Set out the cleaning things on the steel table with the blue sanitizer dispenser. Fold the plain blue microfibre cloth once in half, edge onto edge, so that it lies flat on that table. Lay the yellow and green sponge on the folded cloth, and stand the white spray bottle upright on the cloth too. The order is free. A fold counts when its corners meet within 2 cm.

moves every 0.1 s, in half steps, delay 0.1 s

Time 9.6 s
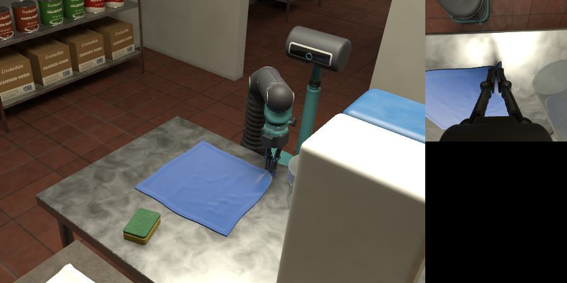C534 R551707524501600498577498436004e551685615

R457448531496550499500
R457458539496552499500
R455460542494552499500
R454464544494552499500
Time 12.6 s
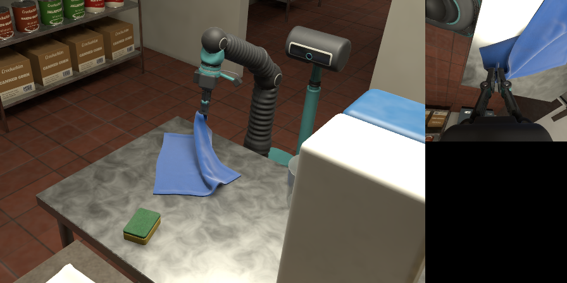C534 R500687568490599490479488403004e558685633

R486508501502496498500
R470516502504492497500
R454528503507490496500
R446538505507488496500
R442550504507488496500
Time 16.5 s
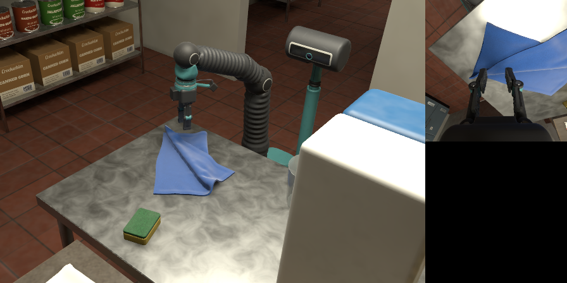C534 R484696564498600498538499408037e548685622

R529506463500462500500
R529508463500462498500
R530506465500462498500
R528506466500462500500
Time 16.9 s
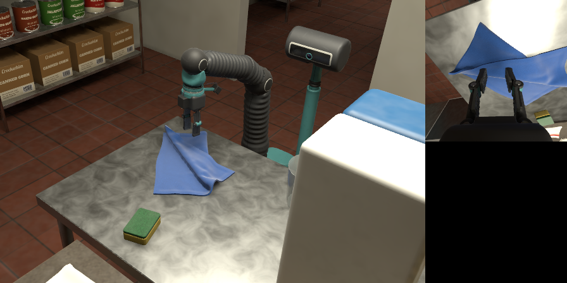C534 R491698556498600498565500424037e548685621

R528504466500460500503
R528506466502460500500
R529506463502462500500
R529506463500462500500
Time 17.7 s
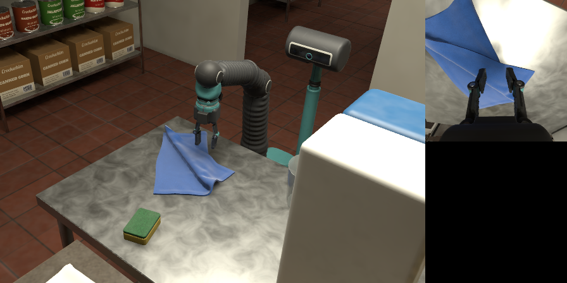C534 R502700542500600499594500467040e546685616

R527506464502462498500
R527506464502462498500
R531512463500466500500
R535522460500474500500
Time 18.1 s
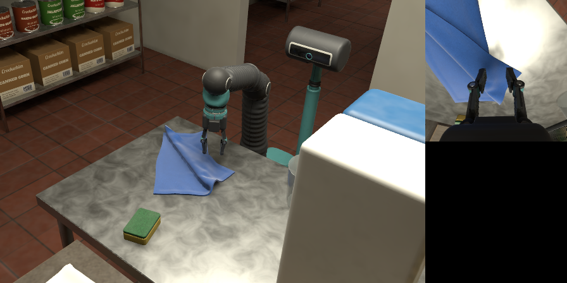C534 R508702534500600500600500494040e545686612

R532530459500484500500
R527530464
R518522478
R508512490
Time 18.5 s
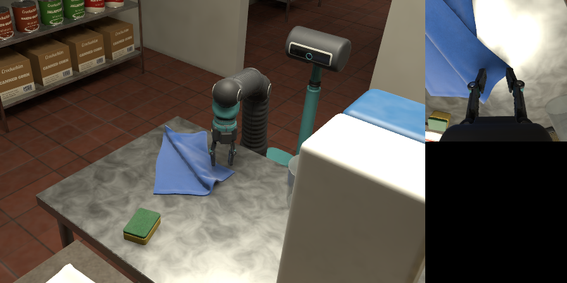C534 R515707526500600500599500511040e546686609

hold
hold
hold
R500502500500498498500
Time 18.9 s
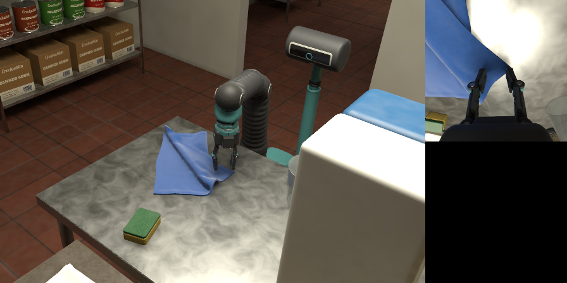C534 R516709524500600500599500511040e546686609

R500506500500496498500
R500510500500496500500
R500512500500496500500
R500512500
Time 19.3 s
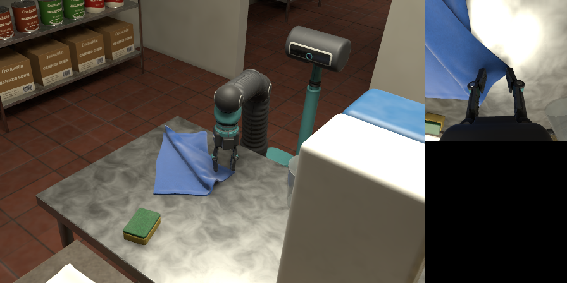C534 R516710524500600500599500513040e546686609

R500512500500498500500
R500512502
R500510500
R500510500
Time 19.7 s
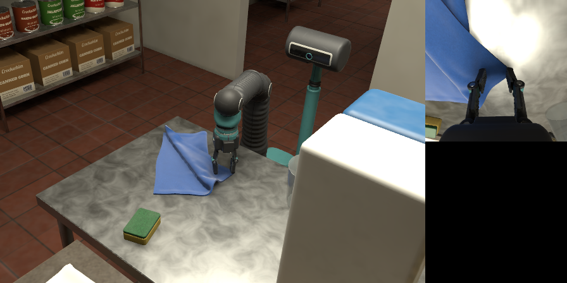C534 R516713524500600500599500514040e546686610

R500512500
R500500500
hold
hold
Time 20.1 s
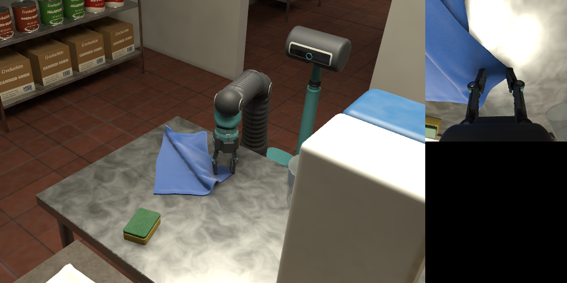C534 R516713524500600500599500514040e546686611

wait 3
R500504500
R500506500500500500490
R500504500500500500490
R500504500500500500490
R500504500500500500490
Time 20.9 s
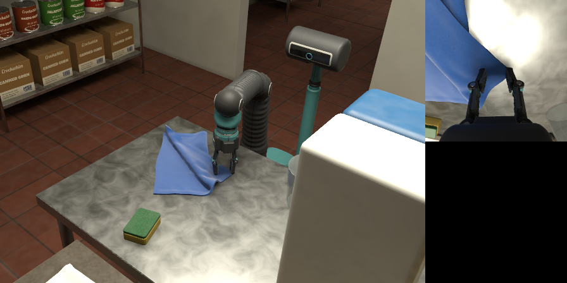C534 R516713524500600500599500514034e546686611

R500506500500500500490
R500506500502500498490
R500506500502500498490
hold
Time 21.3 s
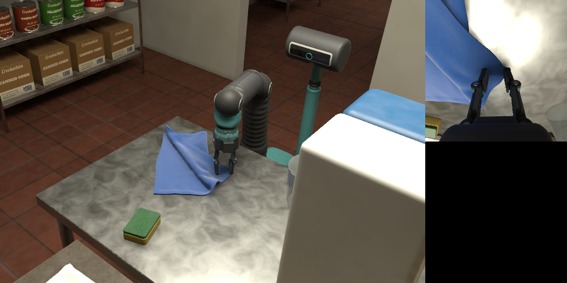C534 R516713524501600500599499514028e546686611

R500506500500500500490
R500506498500500500490
R500506498500500500490
R500506500500500500490
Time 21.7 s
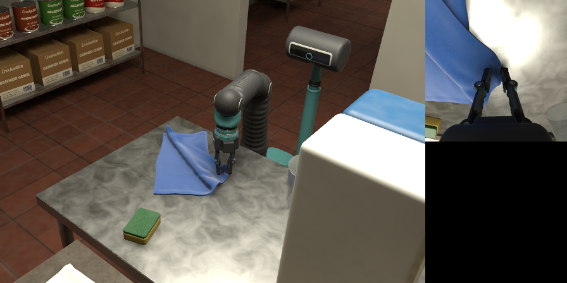C534 R516713524500600499599500514021e546686611

R500506500
R500506500502500500493
R500506498502500500494
hold
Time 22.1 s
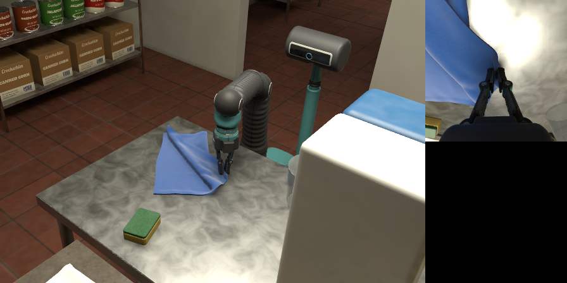C534 R516713524500600500599500514006e546686611

hold
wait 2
R500504500500500500490
hold
hold
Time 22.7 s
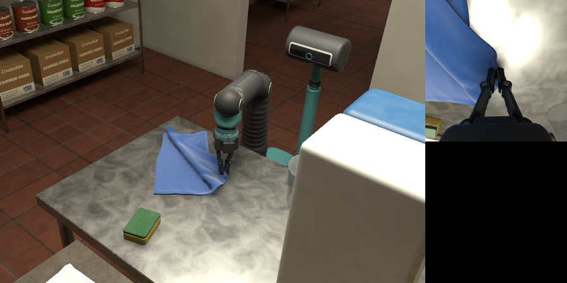C534 R516713524500600500599500514005e546686611

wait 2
R487494498
R475480497498498500500
R458466494496496501500
R445456493496492501500
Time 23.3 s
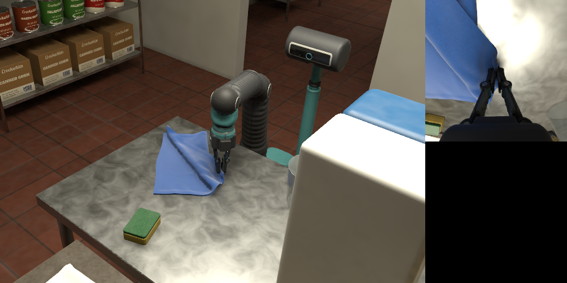C534 R513711524500600499599500515005e546686609

R436460488498476502500
R433468483499460504500
R432476479497452505500
R434484475497450505500
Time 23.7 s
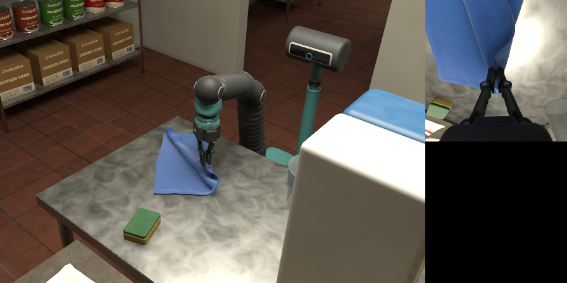C534 R500703521499600497594502535005e540688601

R440492473499452506500
R445498472499454506500
R456500476499462504500
R468502484498474502500
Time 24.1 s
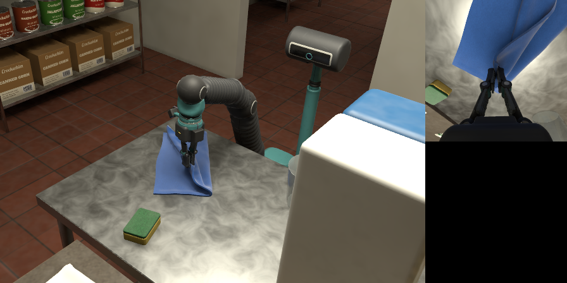C534 R488701516497600495577505563005e532692591

R484502491498486502500
hold
hold
hold
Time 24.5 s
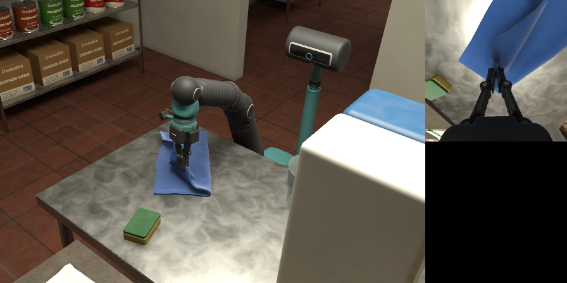C534 R485701514497600494571506570005e529694588

hold
hold
R488504492496500503500
R474510483493500506500
R461520477489500508500
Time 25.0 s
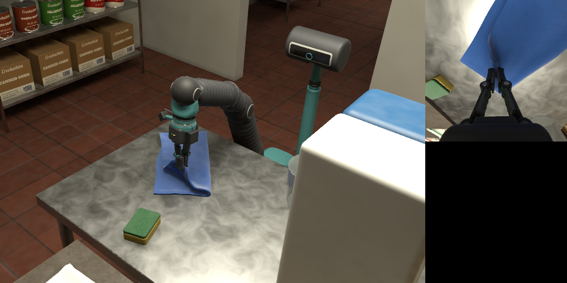C534 R483702513495600493571508570005e529694588

R458528476486498509500
R465528479486498509500
R476524484489500508500
R488514492
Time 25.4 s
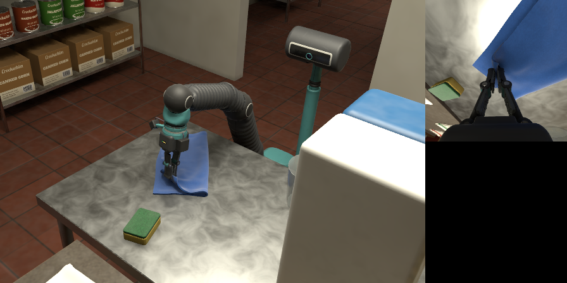C534 R476707508490598484570518569005e528694589

hold
hold
R500498500498500500529
hold
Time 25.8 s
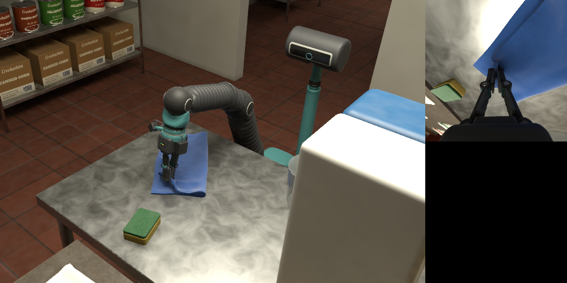C534 R475708508489598483570520569005e529693591

hold
hold
hold
hold
